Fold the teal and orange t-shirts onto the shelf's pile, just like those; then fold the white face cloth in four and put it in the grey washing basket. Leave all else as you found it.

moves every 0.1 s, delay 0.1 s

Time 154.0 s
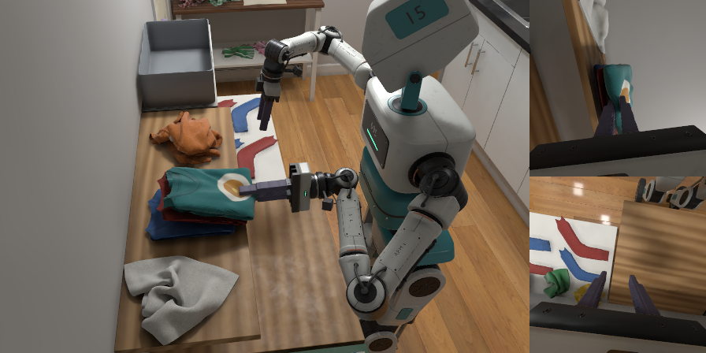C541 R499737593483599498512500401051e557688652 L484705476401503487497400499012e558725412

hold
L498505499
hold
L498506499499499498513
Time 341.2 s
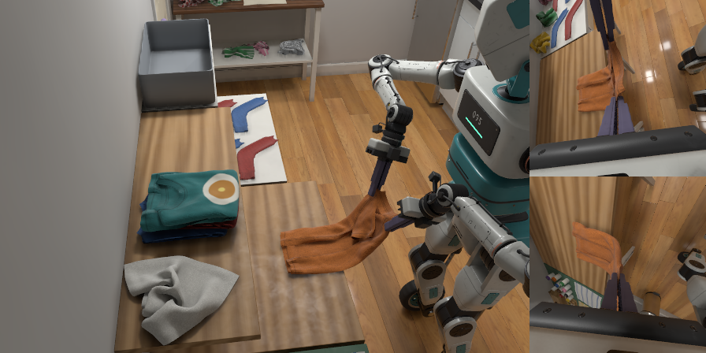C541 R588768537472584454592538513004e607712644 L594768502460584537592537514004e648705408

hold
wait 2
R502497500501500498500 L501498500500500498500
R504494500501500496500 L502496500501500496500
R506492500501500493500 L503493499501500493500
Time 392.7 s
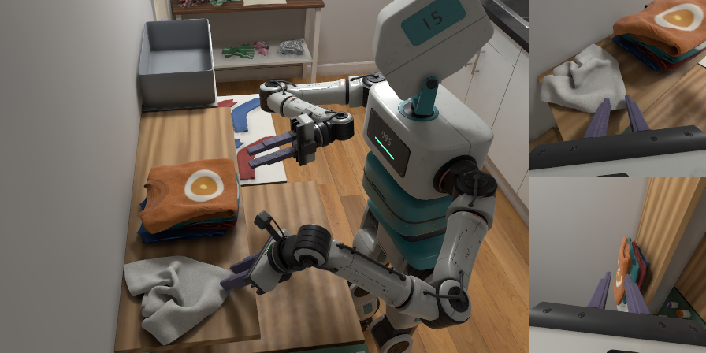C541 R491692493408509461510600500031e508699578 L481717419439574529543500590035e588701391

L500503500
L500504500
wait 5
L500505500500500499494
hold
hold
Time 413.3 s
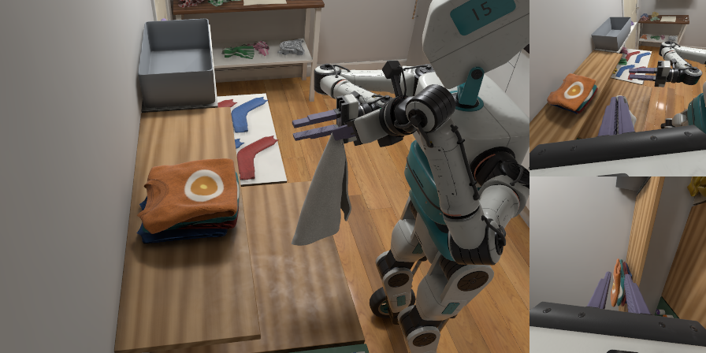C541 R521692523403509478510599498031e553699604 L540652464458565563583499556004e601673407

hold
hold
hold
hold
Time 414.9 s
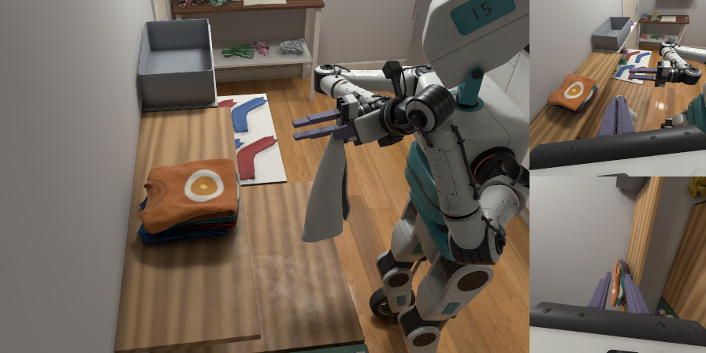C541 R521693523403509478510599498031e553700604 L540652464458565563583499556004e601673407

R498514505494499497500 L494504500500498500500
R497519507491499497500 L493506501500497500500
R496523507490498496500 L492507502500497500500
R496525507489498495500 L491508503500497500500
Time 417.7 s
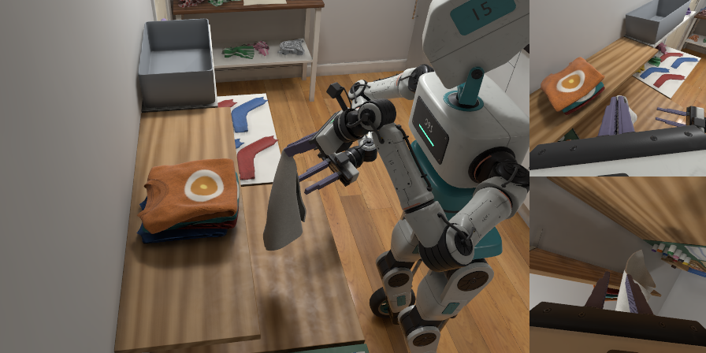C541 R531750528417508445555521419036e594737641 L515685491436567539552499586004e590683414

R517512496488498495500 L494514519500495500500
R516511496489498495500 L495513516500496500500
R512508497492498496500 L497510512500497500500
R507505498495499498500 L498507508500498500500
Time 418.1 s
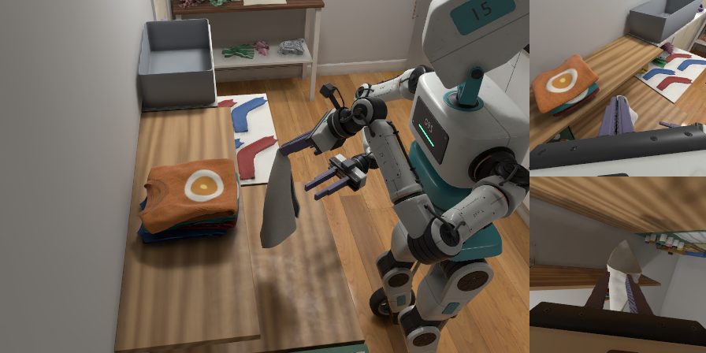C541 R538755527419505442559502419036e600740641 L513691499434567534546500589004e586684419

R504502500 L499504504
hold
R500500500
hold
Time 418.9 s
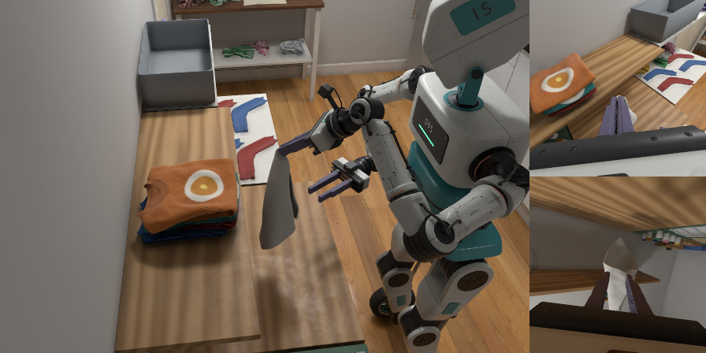C541 R540756526419504441559499419036e600741641 L512692500434567534545500589004e585685419

hold
hold
hold
hold
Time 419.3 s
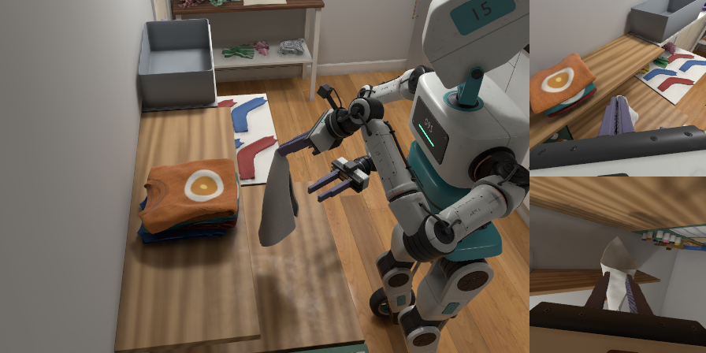C541 R539756526419504441559499419036e600741641 L512692500434567534545500589004e585685419

hold
hold
hold
hold
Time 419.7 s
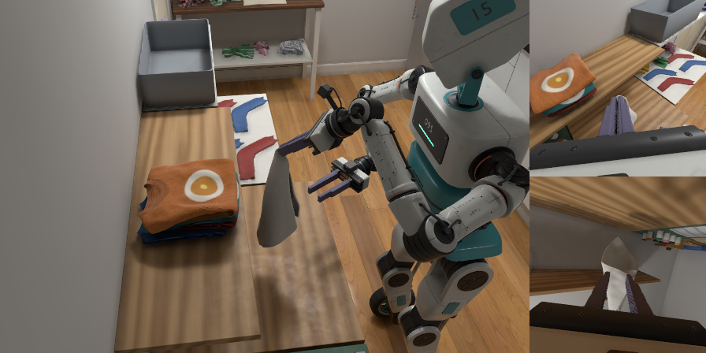C541 R539756526419504441559499419036e600741641 L512692500434567534545500589004e585685419

hold
hold
hold
hold
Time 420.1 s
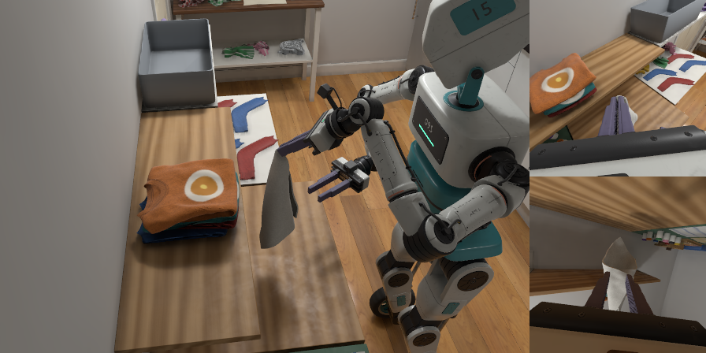C541 R539756526419504441559499419036e600741641 L512692501434567534545500589004e585685419

hold
hold
hold
hold
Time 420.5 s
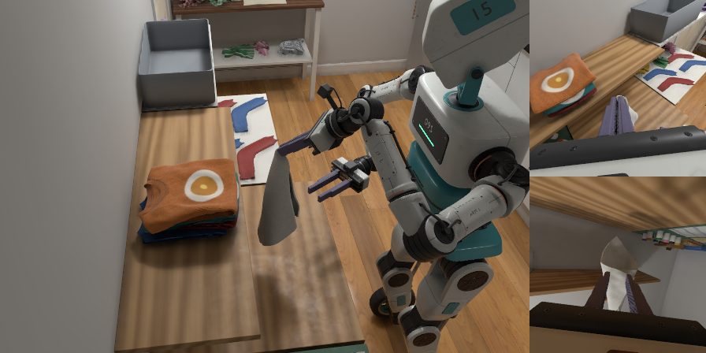C541 R539756526419504441559499419036e600741641 L512692500434567534545500589004e585685419

hold
hold
hold
hold
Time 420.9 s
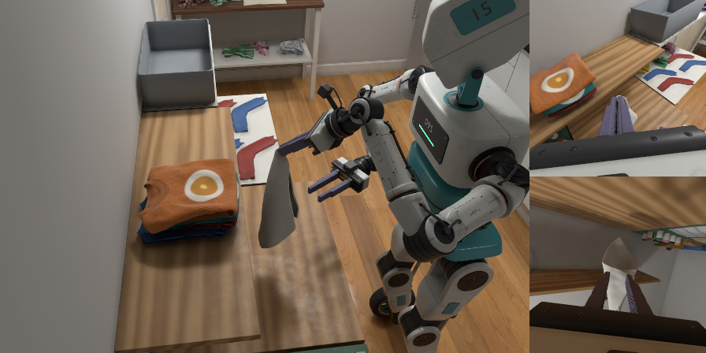C541 R539756526419504441559499419036e600741641 L512692500434567534545500589004e585685419

hold
hold
hold
hold
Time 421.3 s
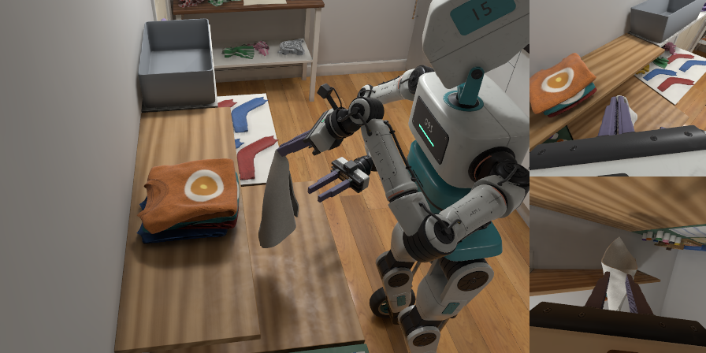C541 R539756526419504441559499419036e600741641 L512692500434567534545500589004e585685419

hold
hold
hold
hold
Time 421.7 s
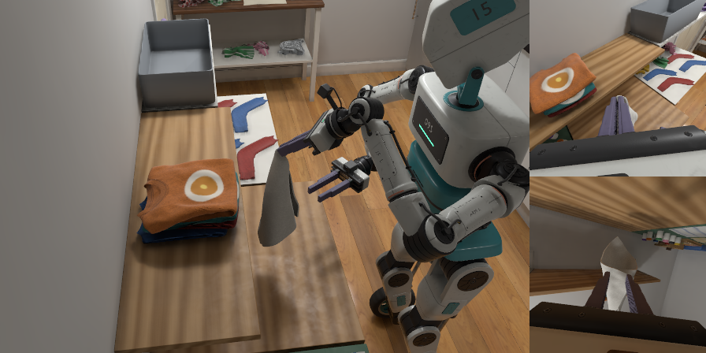C541 R539756526419504441559499419036e600741641 L512692500434567534545500589004e585685419

hold
hold
hold
hold
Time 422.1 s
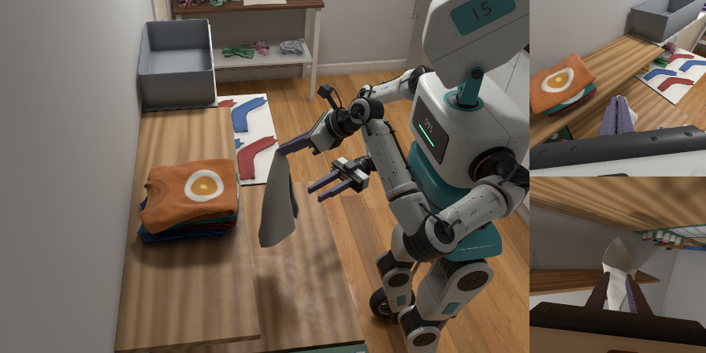C541 R539756526419504441559499419036e600741641 L512692500434567534545500589004e585685419

hold
hold
hold
hold
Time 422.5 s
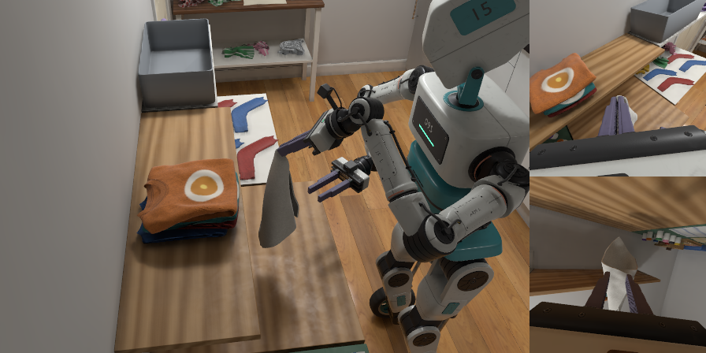C541 R539756526419504441559499419036e600741641 L512692500434567534545500589004e585685419

hold
hold
hold
hold
hold
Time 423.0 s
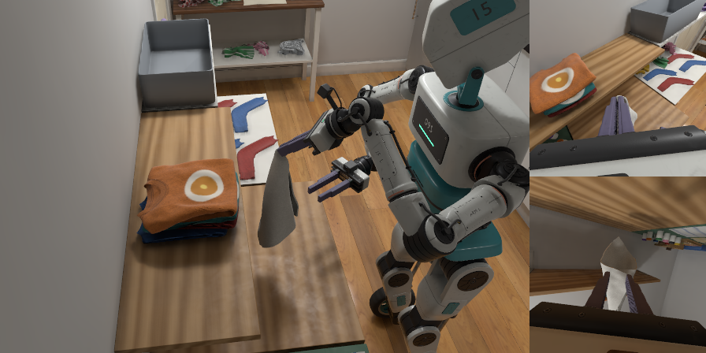C541 R539756526419504441559499419036e600741641 L512692500434567534545500589004e585685419

hold
hold
hold
hold
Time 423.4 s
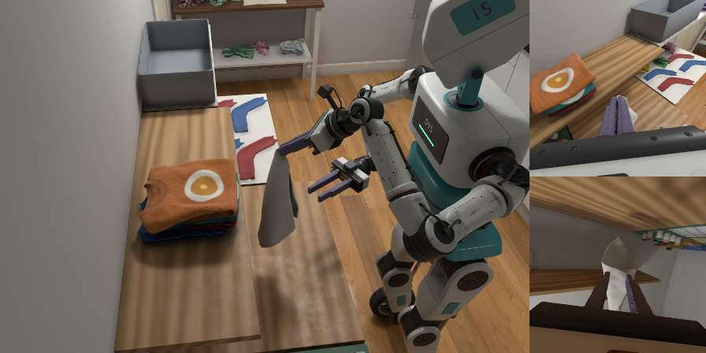C541 R539756526419504441559499419036e600741641 L512692500434567534545500589004e585685419

hold
hold
hold
Re505503500
Re514508500
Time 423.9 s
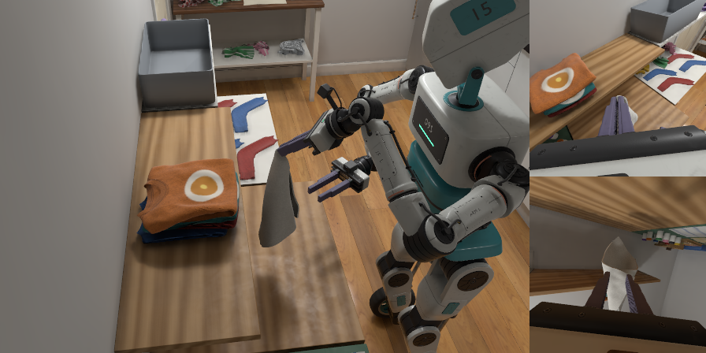C541 R539756526419504441559499419036e601741641 L512692500434567534545500589004e585685419

Re520511499
Re522512498
Re523512497
Re524512495
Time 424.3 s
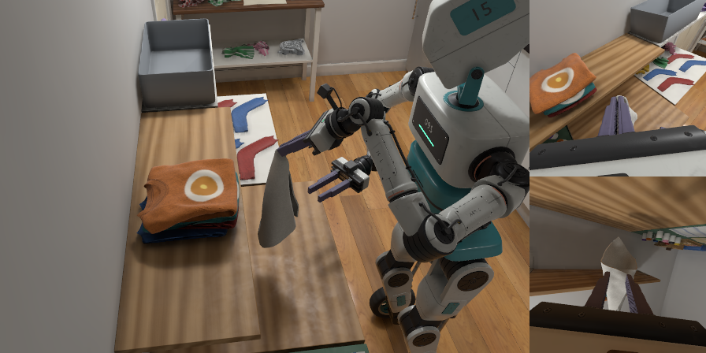C541 R539756526419504441559499419036e611746640 L512692500434567534545500589004e585685419

Re524512494
Re522510494 L500500499
R499500503501499500500 L503500497500500500500
R499500507503498500500 L506500494500502500500
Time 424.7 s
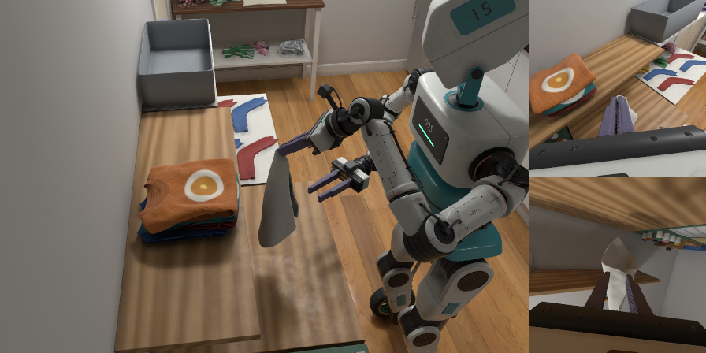C541 R539756527420505440560500420036e619749638 L513692500434567534545500589004e585685419

R499500511505496500500 L511501491500504499500
R498502514506494500500 L515502488500505499500
R498502517508493501500 L517502486499506500500
R498502519509493501500 L519502485499507500500
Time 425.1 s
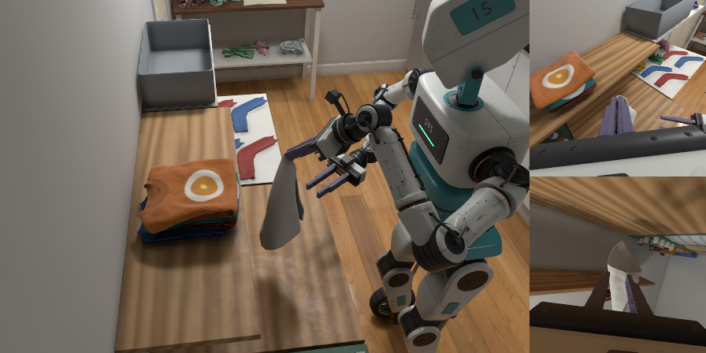C541 R539757533425510435566508425036e616739647 L519693495437567538552500586004e591687413

R498503519508493500500 L519503485500507499500
R497502519508493500500 L519504486500506499500
R497503519509493501500 L520505487499507499500
R498504518509493501500 L521505488499507499500
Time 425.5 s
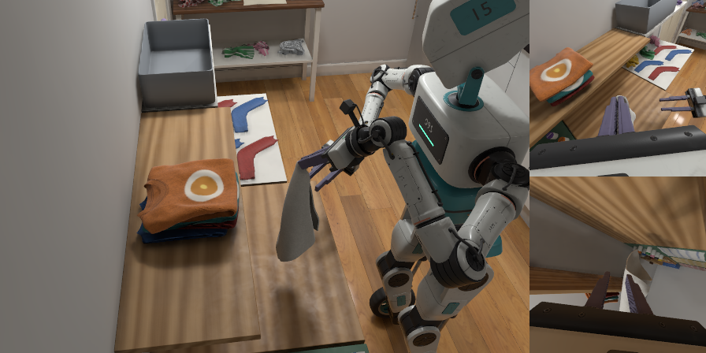C541 R538758542432519429574518435036e614724656 L527695488441568544560500580004e599690405

R498505518508494500500 L521505488499507499500
R497504518508494500500 L520504488500507499500
R497504518509493501500 L519505489500507499500
R497503517509493501500 L519506491499507499500
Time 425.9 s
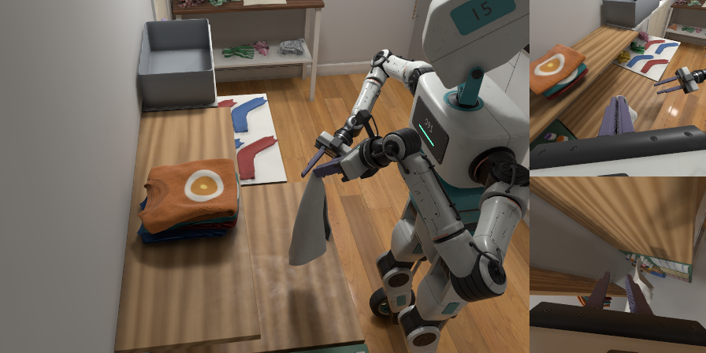C541 R537760550440528425580526446036e614713660 L536697483447568550568500573004e608693399

R498503517508493500500 L519506491499507499500
R497504517508493500500 L520506491500507499500
R497505517509492500500 L521506492500507500500
R496505518510492501500e505497501 L520507492499506500500
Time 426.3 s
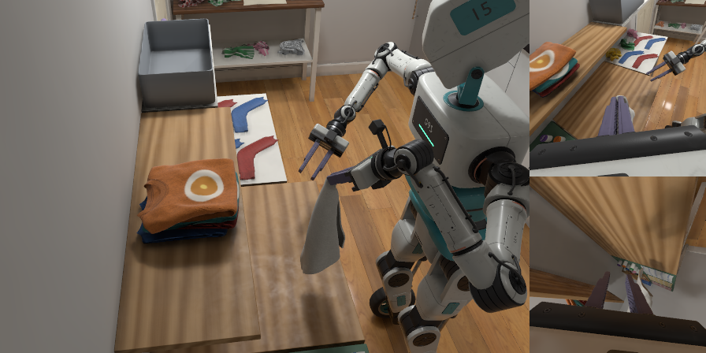C541 R536762558450540423586533461036e617709662 L547700478453569555576501565004e617695395

R495505517510492501500e501496501 L520508492499506499500
R493506516510492501500 L520509493500506499500
R492507516511492501500 L521509494500506499500
R492509516511492501500 L522510494499506499500
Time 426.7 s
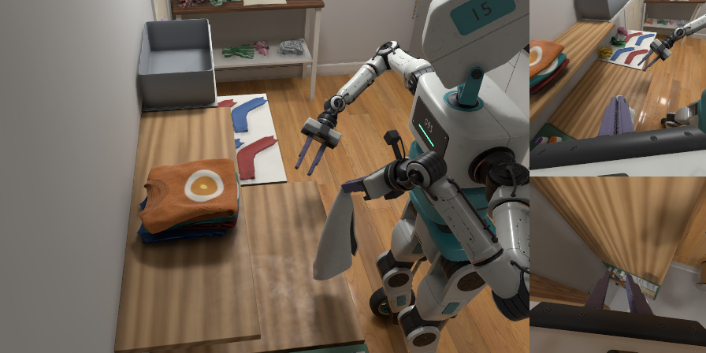C541 R533765566459552425589539479036e616708662 L556704475458570558581500558004e628696392

R492509515510492500500 L522511494499506500500
R492510515510491500500 L521512495500506500500
R491510515511491501500 L521513495500505499500
R490510514510492501500 L522514496500505499500
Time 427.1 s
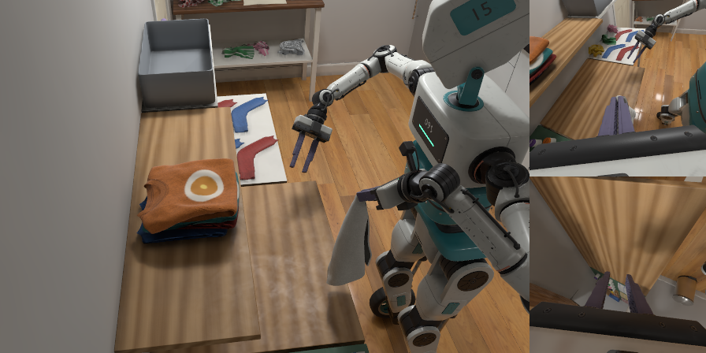C541 R529770573469563429591542498036e613712660 L565709473463570561586500552004e641694390

R490510514510493500500 L521513496500506499500
R492510513509493500500 L518511497500505499500
R493508509507495500500 L513508498500504500500
R495505506504497500500 L509506499500503500500
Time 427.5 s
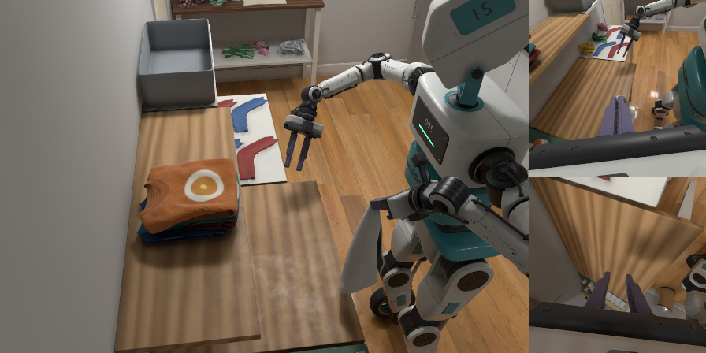C541 R526773577475571434590541510036e608718657 L572713472467570563589500546004e653689390

R498502503502498500500
hold
hold
hold
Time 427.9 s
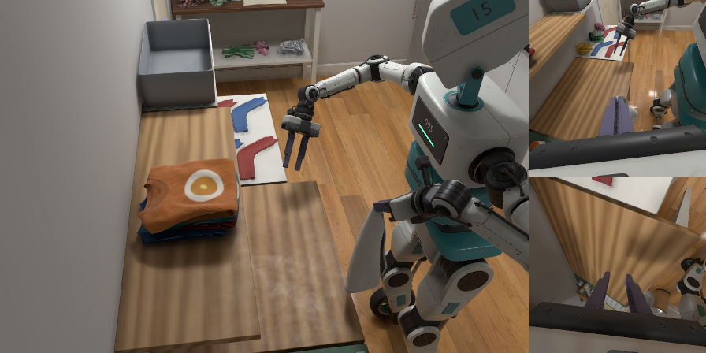C541 R525774578476572434590541513036e607718657 L573714472468571563589500545004e654689390

hold
hold
hold
hold
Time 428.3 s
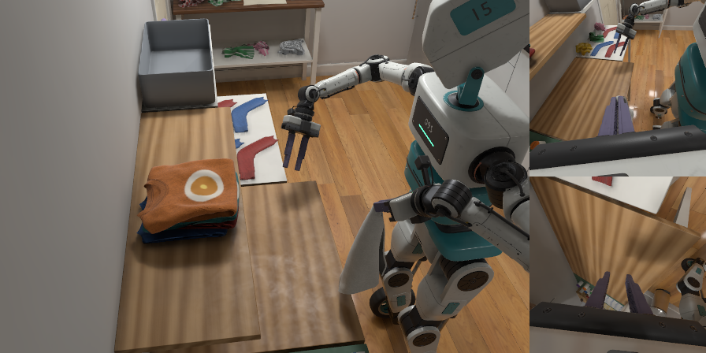C541 R525774578476572434590541512036e607718657 L573714472468571563589500545004e654689390

hold
hold
hold
hold
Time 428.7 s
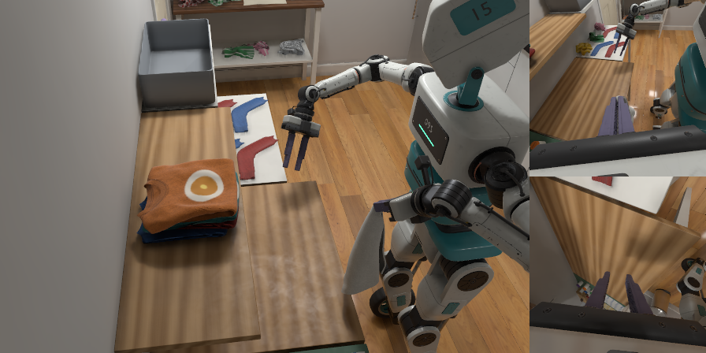C541 R525774578476572434590541512036e607718657 L573714472468571563589500545004e654689390

hold
hold
hold
hold
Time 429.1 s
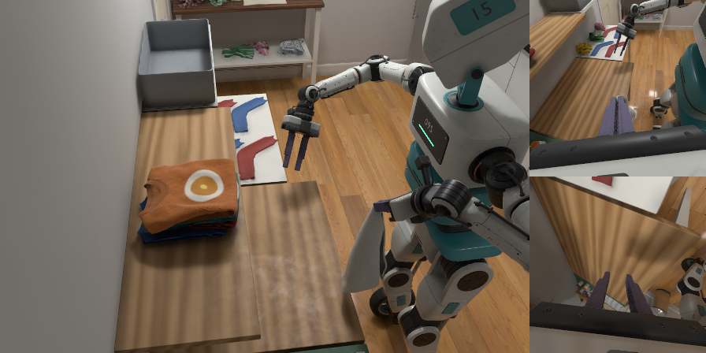C541 R525774578476572434590541512036e607718657 L573714472468571563589500545004e654689390

hold
hold
hold
hold
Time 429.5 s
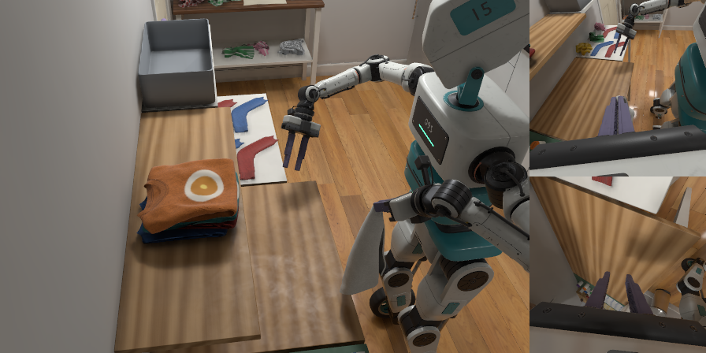C541 R525774578476572434590541512036e607718657 L573714472468571563589500545004e654689390

hold
hold
hold
hold
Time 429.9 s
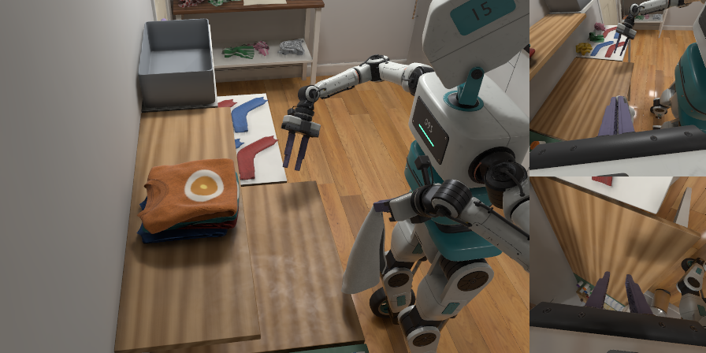C541 R525774578476572434590541512036e607718657 L573714472468571563589500545004e654689390

hold
hold
hold
hold
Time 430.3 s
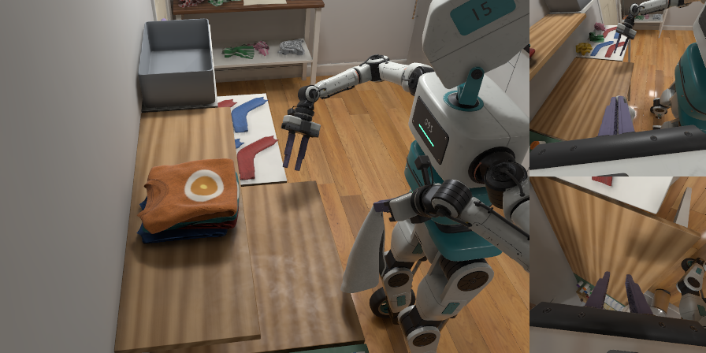C541 R525774578476572434590541512036e607718657 L573714472468571563589500545004e654689390

hold
hold
hold
hold
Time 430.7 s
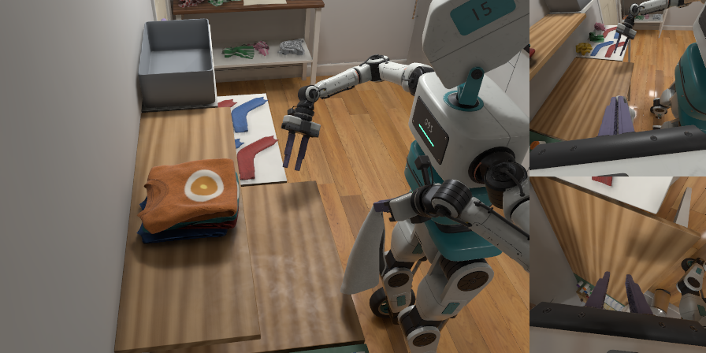C541 R525774578476572434590541512036e607718657 L573714472468571563589500545004e654689390

hold
hold
hold
hold
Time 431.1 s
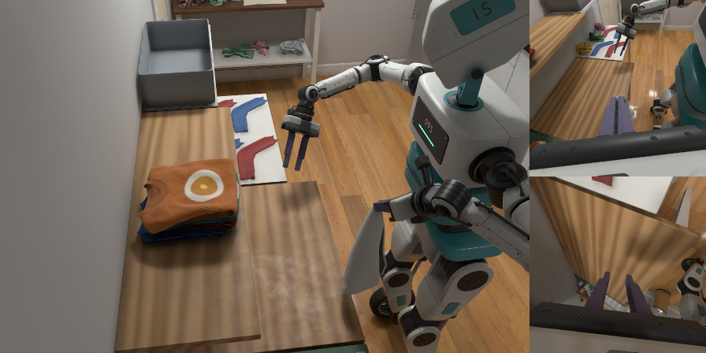C541 R525774578476572434590541512036e607718657 L573714472468571563589500545004e654689390

hold
hold
hold
hold
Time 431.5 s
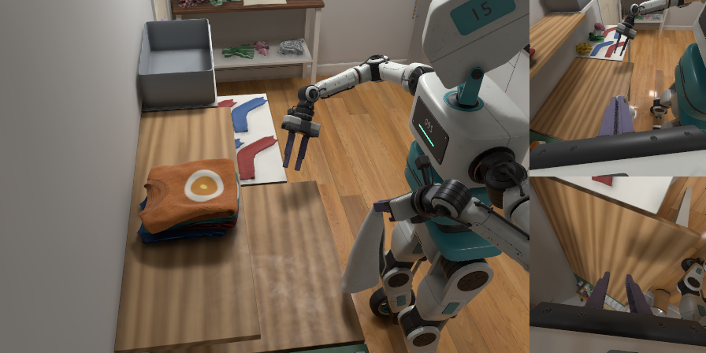C541 R525774578476572434590541512036e607718657 L573714472468571563589500545004e654689390

hold
hold
hold
hold
hold
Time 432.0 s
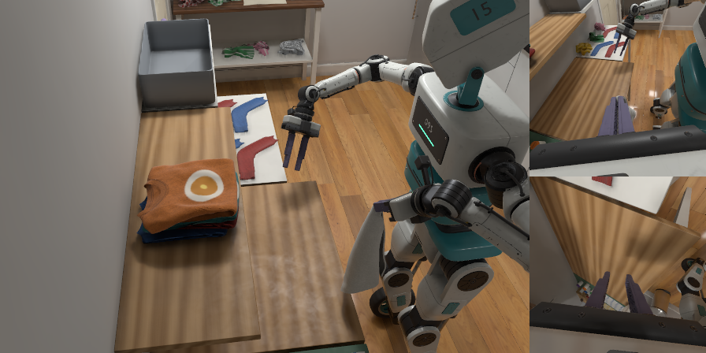C541 R525774578476572434590541512036e607718657 L573714472468571563589500545004e654689390

hold
hold
hold
hold
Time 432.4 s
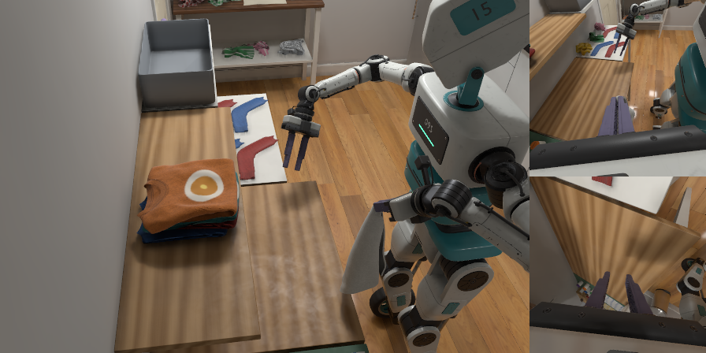C541 R525774578476572434590541512036e607718657 L573714472468571563589500545004e654689390

hold
hold
hold
hold
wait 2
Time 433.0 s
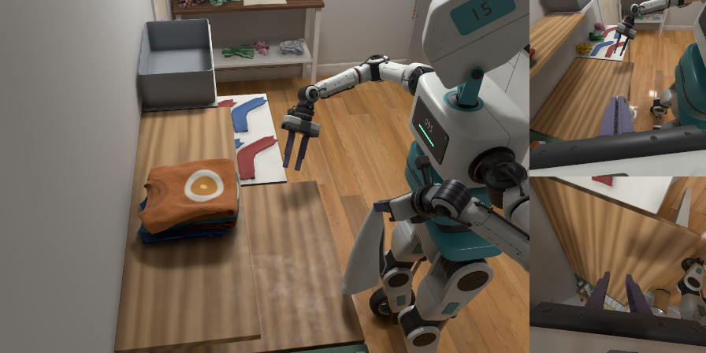C541 R525774578476572434590541512036e607718657 L573714472468571563589500545004e654689390

hold
hold
hold
hold
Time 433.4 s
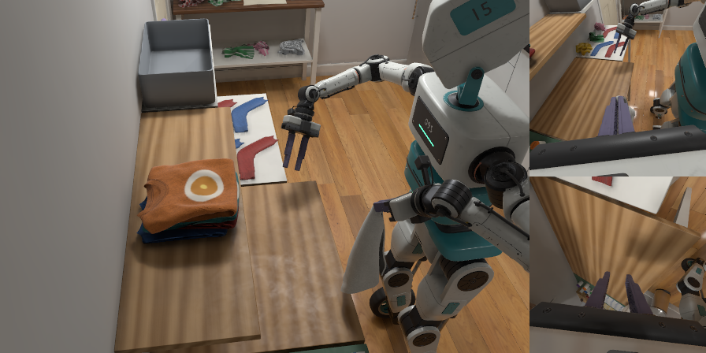C541 R525774578476572434590541512036e607718657 L573714472468571563589500545004e654689390

hold
hold
L497501502
L493503505
L488506509500501500500
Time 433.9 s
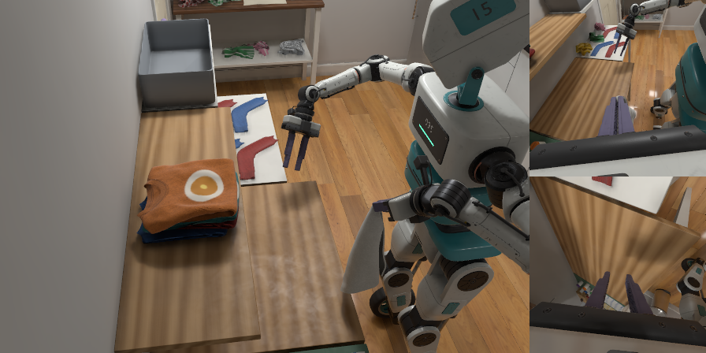C541 R525774578476572434590541512036e607718657 L571715473468571563589500545004e651690390

L484508513
L482510514
L481511514e471511502
L481511513
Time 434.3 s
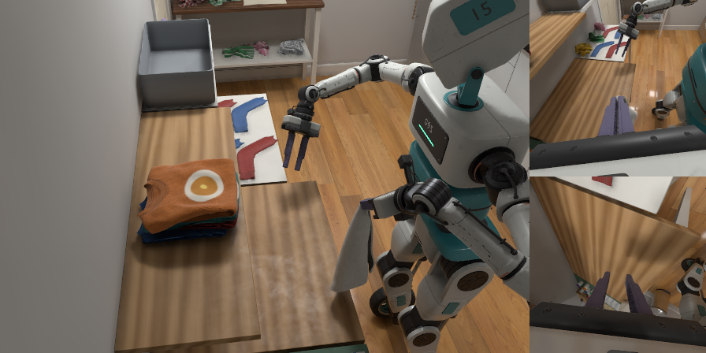C541 R525774578476572435590541512036e607718657 L564719479469571564590499544004e638697390

L481512513
L481513513
L481513513
L481513513
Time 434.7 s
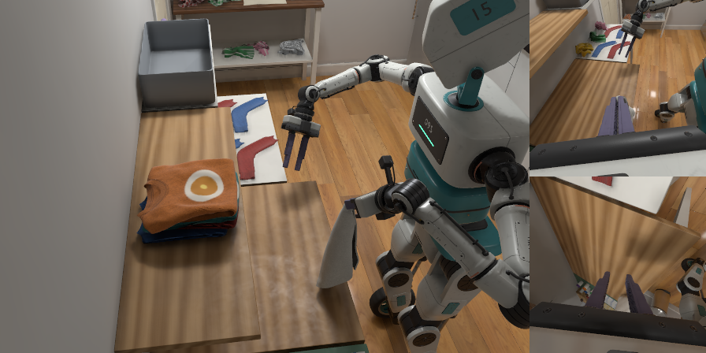C541 R525774578476572435590541512036e607718657 L554726485469571564590499544004e627702393

L482513513
L482514513
L482514512
L483515512
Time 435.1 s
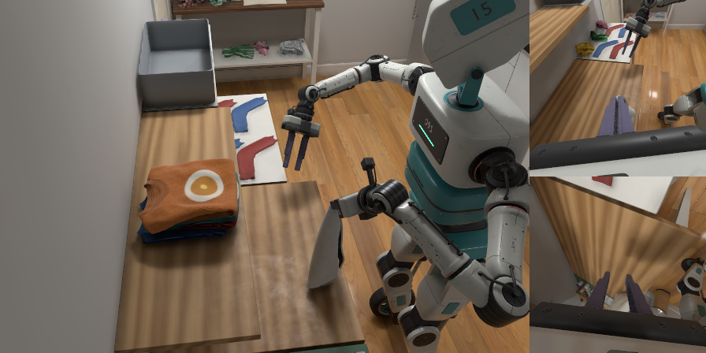C541 R525774578476572435590541512036e607718657 L547731490469571564590499544004e617707397

L483516512
L483517512
L484517512
L484518512
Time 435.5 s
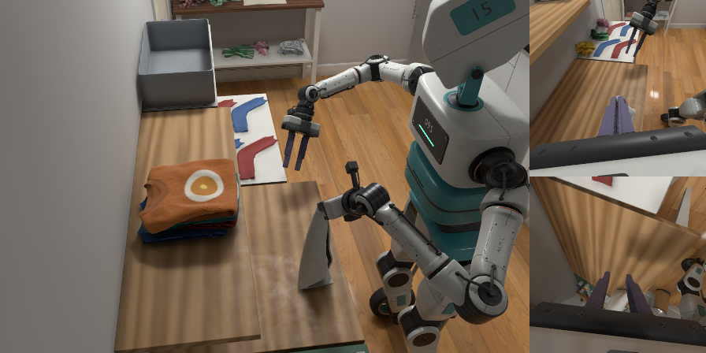C541 R525774578476572435590541512036e607718657 L540739496469571564590499544004e610712401

L484518512
L484518512
L485518512
L484517512
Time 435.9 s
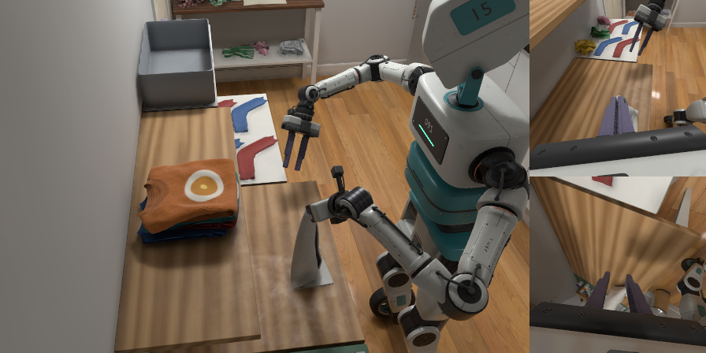C541 R525774578476572435590541512036e607718657 L533747502469571564590499544004e604716406

L484517512
L484518512
L483518512
L483518512
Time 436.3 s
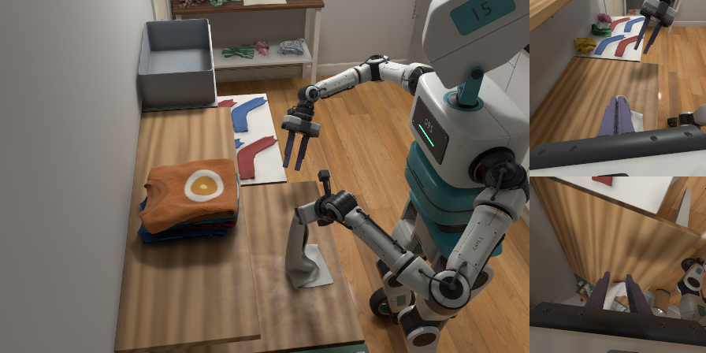C541 R525774578476572435590541512036e607718657 L525755507469571564590499544004e598721413

L483517512
L484517512500499500500
L484518511500498500500
L483518511500497501500
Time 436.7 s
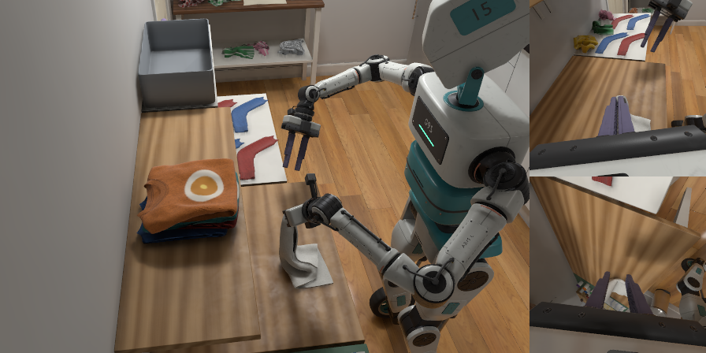C541 R525774578476572435590541512036e607718657 L518763513468571563589499546004e594724419

L483517511
L484517511499498500500e490503514
L484518510499497500500
L483517511
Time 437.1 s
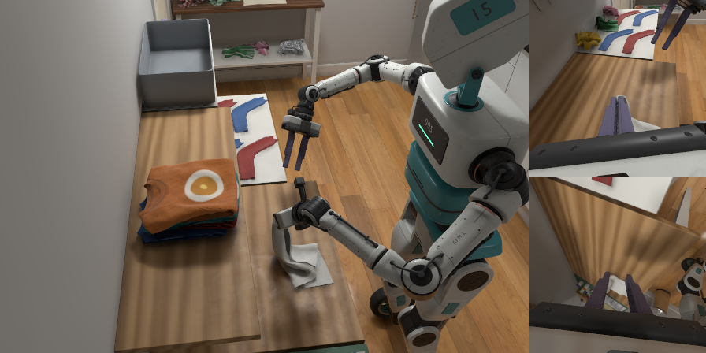C541 R525774578476572435590541512036e607719657 L510771517466571561587500549004e589727426

L484518512500498500500
L484518512500497500500
L484517511
L485516511500498501500
